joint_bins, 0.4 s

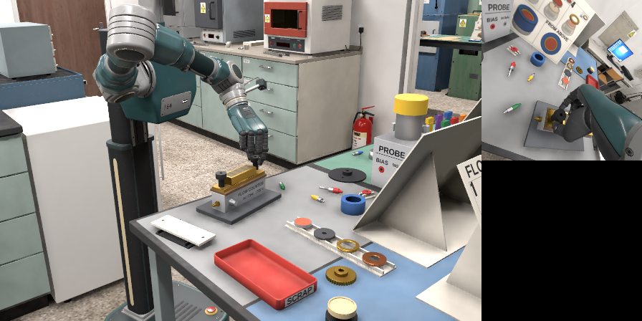R joints 122 32 -120 131 -112 81 -59, 450 -67 112, 0 0 -100, 93 -37 0, 15, tips 16 26 124, 15 69 125, 6 44 70, -10 41 63, -21 40 56. Torso joints 655. Base. Camera 1084 -1032 524, -54 77 -34, 82 57 -2

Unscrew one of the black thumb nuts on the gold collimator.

128 128 128 128 128 128 128 0 126 137 126 129 119 126 128 128 128 128 128 128 128 128 128 128 128 128 128
